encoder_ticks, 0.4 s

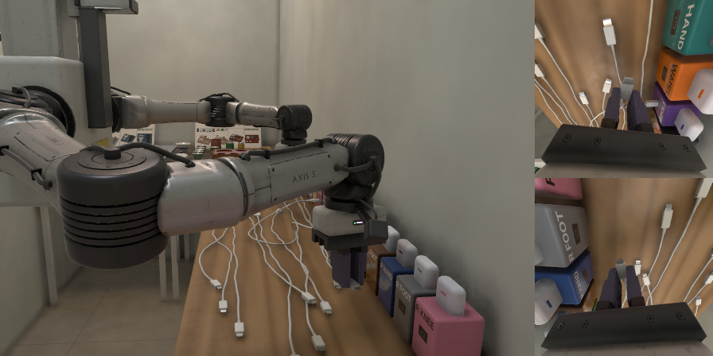R joints 76 55 -75 93 79 -95 112, 558 -364 65, 2 -6 -100, -97 -25 0, 12. L joints 88 40 -89 96 -92 90 -48, 553 199 85, 0 0 -100, 97 -25 0, 15. Torso joints 273. Base. Camera 392 -935 333, 8 98 -21, 100 -8 1
2915,2671,1192,3101,2947,968,3319,12,3050,2505,1032,3146,1006,3069,1502,15,273,0,0,2048

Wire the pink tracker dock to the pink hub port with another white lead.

2935,2695,1203,3103,2965,952,3098,0,3058,2403,1039,3124,1015,3085,1370,0,273,0,0,2048
